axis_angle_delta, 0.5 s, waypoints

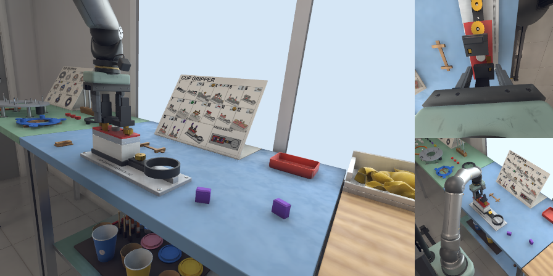R 458 304 125, 0 0 -100, -100 -1 0, 53. Base. Camera 114 -286 246, 79 56 -25, 59 -80 8

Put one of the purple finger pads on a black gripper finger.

position: 0.0 0.0 2.3; rotation: -0.61 0.79 0.01 0.1
base: 0.0 0.0 0.0
